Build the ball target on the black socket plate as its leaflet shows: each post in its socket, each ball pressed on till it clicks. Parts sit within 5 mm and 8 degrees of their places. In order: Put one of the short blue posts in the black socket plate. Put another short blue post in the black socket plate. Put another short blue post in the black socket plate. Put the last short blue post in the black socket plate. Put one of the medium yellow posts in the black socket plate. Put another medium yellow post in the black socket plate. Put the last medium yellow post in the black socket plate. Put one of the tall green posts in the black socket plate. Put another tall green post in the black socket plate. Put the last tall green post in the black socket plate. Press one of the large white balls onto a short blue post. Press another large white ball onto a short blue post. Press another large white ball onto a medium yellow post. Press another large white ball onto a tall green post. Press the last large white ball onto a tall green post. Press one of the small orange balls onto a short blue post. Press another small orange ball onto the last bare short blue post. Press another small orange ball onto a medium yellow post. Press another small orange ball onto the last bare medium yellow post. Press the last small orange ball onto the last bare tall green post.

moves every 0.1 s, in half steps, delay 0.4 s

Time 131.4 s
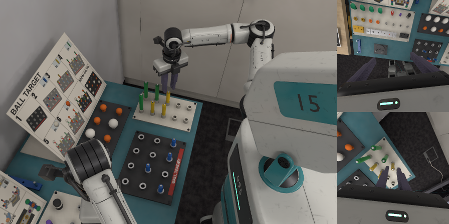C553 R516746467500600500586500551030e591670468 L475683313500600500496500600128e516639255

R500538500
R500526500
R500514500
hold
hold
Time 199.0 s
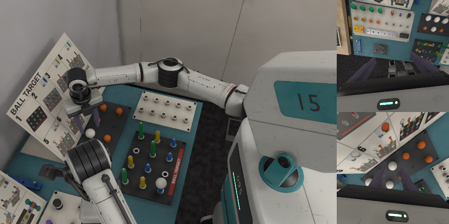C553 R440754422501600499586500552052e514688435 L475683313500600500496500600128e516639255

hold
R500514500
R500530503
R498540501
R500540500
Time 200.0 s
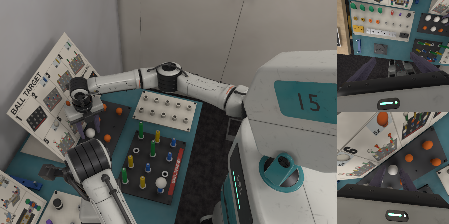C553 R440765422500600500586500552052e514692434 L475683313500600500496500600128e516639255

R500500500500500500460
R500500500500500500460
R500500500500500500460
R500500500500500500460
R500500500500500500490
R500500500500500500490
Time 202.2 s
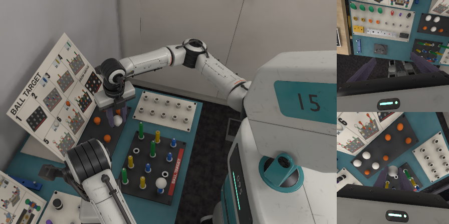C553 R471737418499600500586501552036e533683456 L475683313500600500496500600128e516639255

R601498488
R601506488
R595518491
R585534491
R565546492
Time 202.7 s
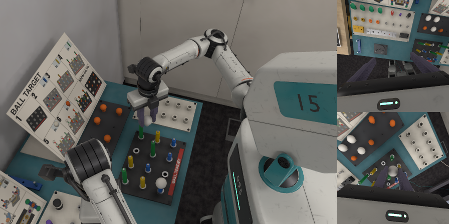C553 R499732415499600500586501552036e551679465 L475683313500600500496500600128e516639255

R539550494
R519546498
R507534499500500500500
R500522500
R500512500
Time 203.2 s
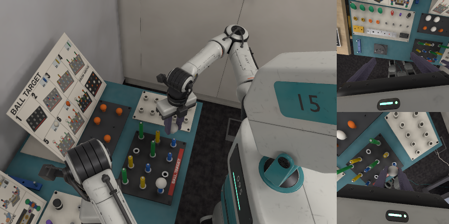C553 R521742413500600500586500552036e571677469 L475683313500600500496500600128e516639255

R499506498
R500502500
hold
hold
hold
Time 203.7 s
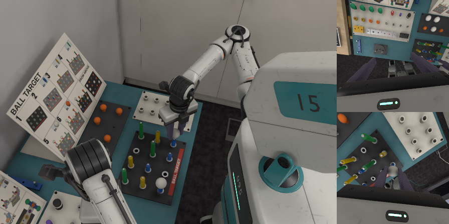C553 R522748413500600500586500551036e572678469 L475683313500600500496500600128e516639255

R500502500
R500506500
R500510500
R500510500
R500510500
R500510500
R500510500
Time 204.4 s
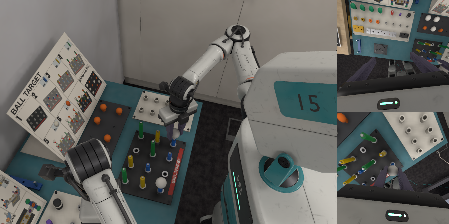C553 R522749413500600500586500552036e572678469 L475683313500600500496500600128e516639255

R500510500
R500512500
R500510500
R500510500
hold
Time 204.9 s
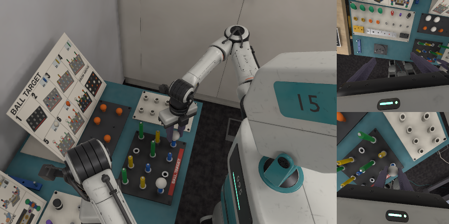C553 R522752413500600500586500552036e571678469 L475683313500600500496500600128e516639255

hold
R498500501
hold
hold
hold
R500502500500500500516
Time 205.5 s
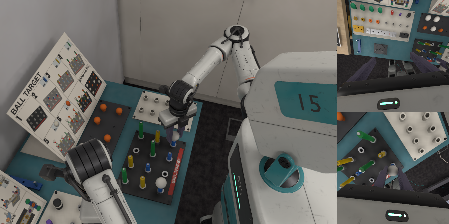C553 R522752412500600500586500552036e571678469 L475683313500600500496500600128e516639255

hold
hold
hold
R500498500
R500492500
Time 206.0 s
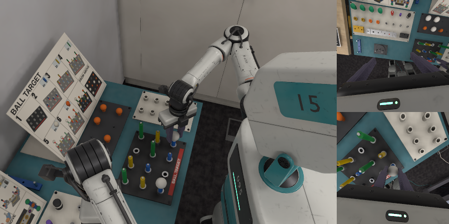C553 R522752413500600500586500552048e571678469 L475683313500600500496500600128e516639255

R500486500
R497468500
R493450501
R468446505
R439454513
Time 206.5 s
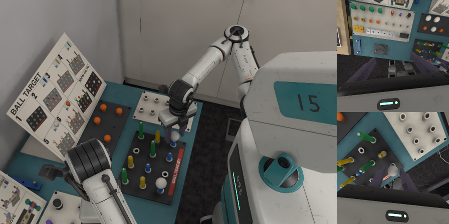C553 R522751413500600500586500552052e571678469 L475683313500600500496500600128e516639255

R417466515
R405478512
R399486509
R400490506
R399496502e424510469
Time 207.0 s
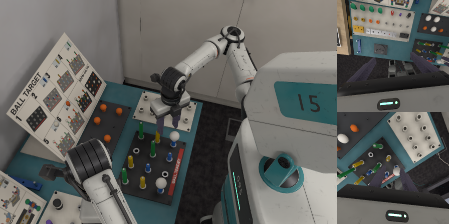C553 R510738415500600500586500552052e563679468 L475683313500600500496500600128e516639255

R398502497e426506465
R397506493e426506459
R398508487e426506452
R399512483
R400518480
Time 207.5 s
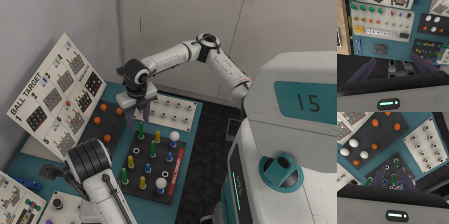C553 R485736416501600499586499552052e545682462 L475683313500600500496500600128e516639255

R402524476
R405528474
R412534473
R422542473
R443546479
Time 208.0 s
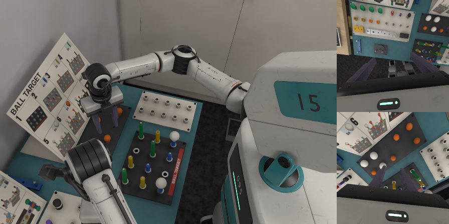C553 R457739412502600499586499552052e524684448 L475683313500600500496500600128e516639255

R462548487
R478542495
R492532499
R498520501
R498510501
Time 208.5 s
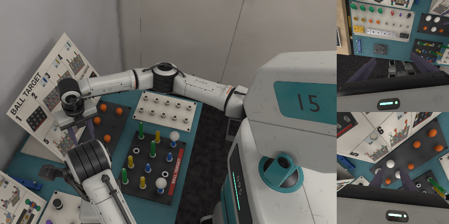C553 R437751405501600500586499552052e508687426 L475683313500600500496500600128e516639255

R498504501
R500502500
hold
hold
R500516500
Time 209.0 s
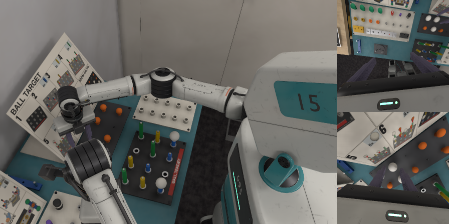C553 R436756405500600500586500552052e508689425 L475683313500600500496500600128e516639255

R500532500
R500540500
R500540500
R500530500
R500516500
R497506500
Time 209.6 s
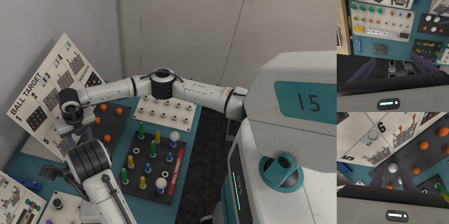C553 R436759405500600500586500552052e508690425 L475683313500600500496500600128e516639255

hold
R500500500
hold
R501500502500500500460
R500500500500500500460
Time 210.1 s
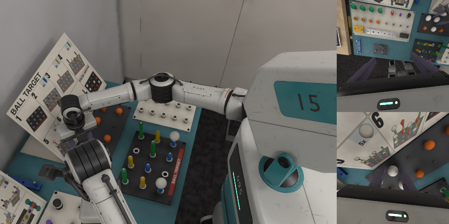C553 R436766405500600500586500552052e508693423 L475683313500600500496500600128e516639255

R500500500500500500460
hold
R500500500500500500463
hold
R500498500
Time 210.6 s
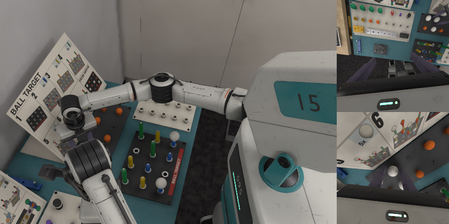C553 R436766405500600500586500552037e508693424 L475683313500600500496500600128e516639255

R500486500
R502474499
R508458494
R518444488
R537436478
R552436469
R566440460
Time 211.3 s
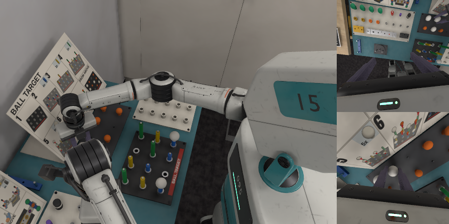C553 R436762405500600500586500552036e509691425 L475683313500600500496500600128e516639255

R576444454
R581452451
R582458449
R587464448
R587470448
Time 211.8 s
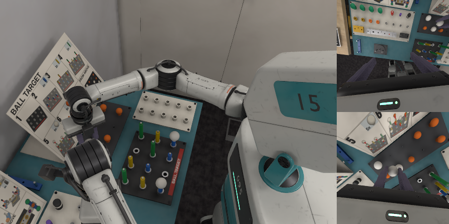C553 R447747398499600500586501552036e513687434 L475683313500600500496500600128e516639255

R587476446e505482509
R589482444e501476504
R586492447e497488497
R579502452e494502492
R564518462e495510494
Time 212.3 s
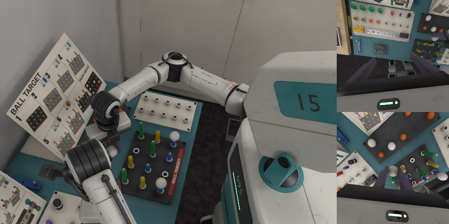C553 R472735382499600501586501552036e517683441 L475683313500600500496500600128e516639255

R543528473
R523528484
R509526492
R502518499
R498510501
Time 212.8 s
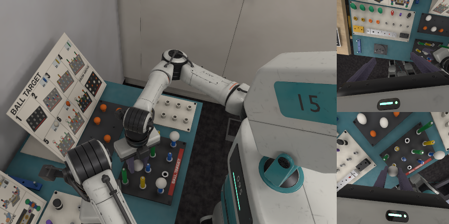C553 R491735371499600501586500552036e516683440 L475683313500600500496500600128e516639255

hold
R500502500
hold
hold
hold
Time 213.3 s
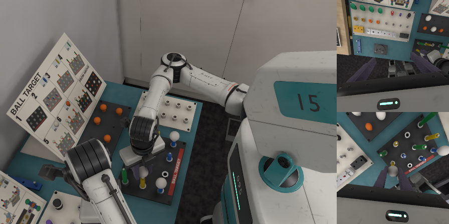C553 R494741369500600500586500552036e516686439 L475683313500600500496500600128e516639255

R499504498
R499508498
R500510500
R500510500
R500512500
R500512500
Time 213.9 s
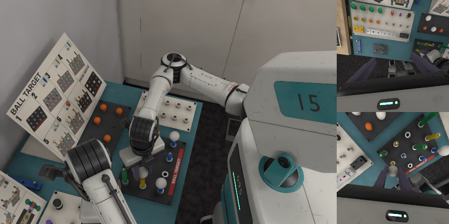C553 R494742369500600500586500552036e516686439 L475683313500600500496500600128e516639255

R500510500
R500510500
R500510500
R500510500
hold
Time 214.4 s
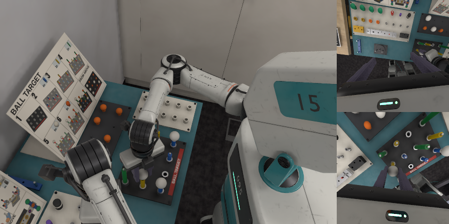C553 R494745369500600500586500552036e517687439 L475683313500600500496500600128e516639255

R500510500
hold
hold
R500500500
hold
hold
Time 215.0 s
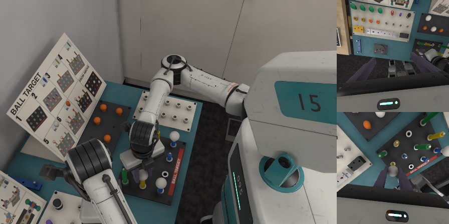C553 R494746369500600500586500552036e517688439 L475683313500600500496500600128e516639255

hold
R500500500500500500516
hold
hold
hold
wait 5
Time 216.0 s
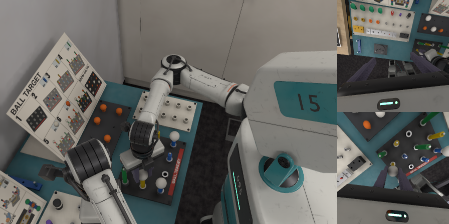C553 R494746369500600500586500552036e517688439 L475683313500600500496500600128e516639255

R500496500
R500488500
R500470500
R497452503
R478450518
R453462535
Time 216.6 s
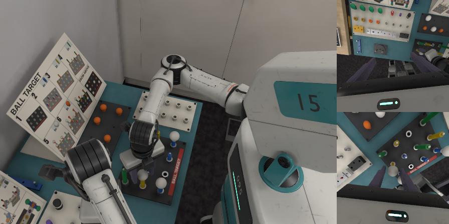C553 R494745369500600500586500552052e517688439 L475683313500600500496500600128e516639255

R435482550
R427502556
R424518558
R424526558
R427532556
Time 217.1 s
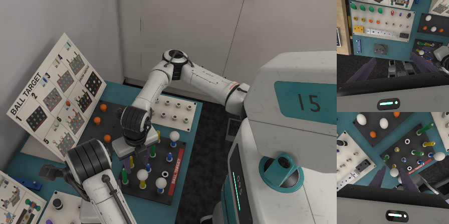C553 R487734374500600500586500552052e517683440 L475683313500600500496500600128e516639255

R429538555
R432542549
R437546546
R450546537
R464544526
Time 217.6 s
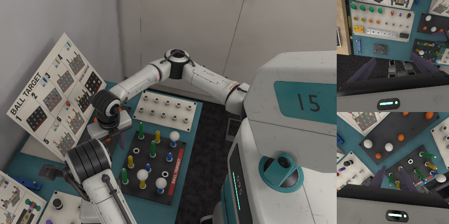C553 R467740390501600500586499552052e519684442 L475683313500600500496500600128e516639255

R478536515
R491530505
R497520500
R500510500
R500504500
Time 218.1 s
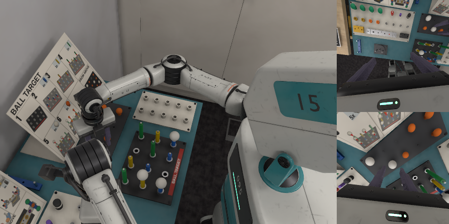C553 R453752400501600500586499552052e517688439 L475683313500600500496500600128e516639255

R500502500
hold
hold
R500516500
R500532500
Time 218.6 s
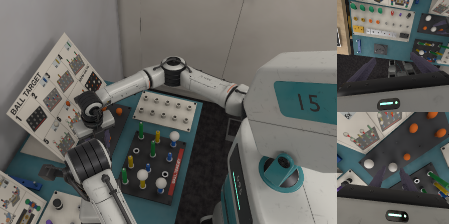C553 R452756400500600500586500552052e517690439 L475683313500600500496500600128e516639255

R500540500
R500540500
R500530500
R500516500
hold
hold
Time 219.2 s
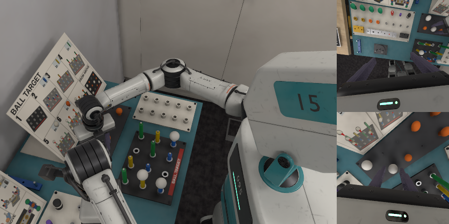C553 R452762401500600500586500552052e517692439 L475683313500600500496500600128e516639255

hold
R498500501500500500460
R498500501500500500460
R500500500500500500460
hold
hold
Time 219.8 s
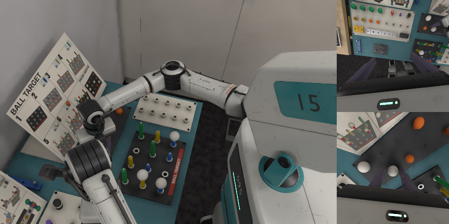C553 R453766401500600500586500552052e517694438 L475683313500600500496500600128e516639255

R500500500500500500463
hold
hold
R500494500
R500484500
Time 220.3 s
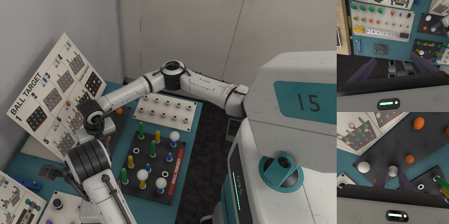C553 R453766401500600500586500552036e517694438 L475683313500600500496500600128e516639255

R506470501
R517458499
R533448499
R550442501
R561440500
R570440501
R575444501
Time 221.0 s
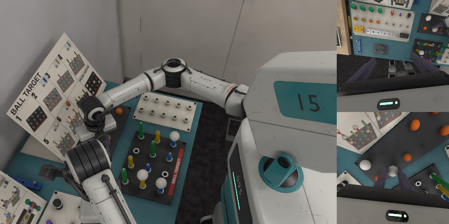C553 R455759400500600500586500552036e519690442 L475683313500600500496500600128e516639255

R577448500
R580450500
R582452501
R580456500e538476528
R577464500
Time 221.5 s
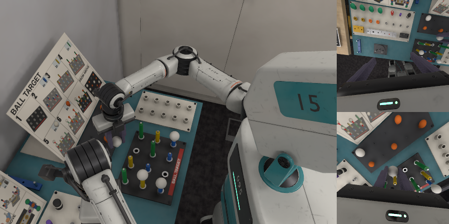C553 R473743401499600500586501552036e529685452 L475683313500600500496500600128e516639255

R571476499
R560492501499500498500
R541506500
R519518498
R504518499
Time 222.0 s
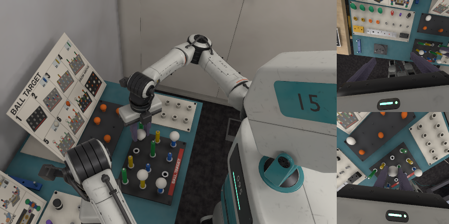C553 R493732401499600500586501552036e538680459 L475683313500600500496500600128e516639255

R500512500
R500506500
hold
hold
hold
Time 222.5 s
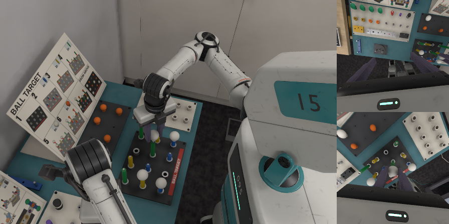C553 R502733400500600500586500552036e544680462 L475683313500600500496500600128e516639255

R500502500
R500506500
R500510500
R500512500
R500510500
R500510500
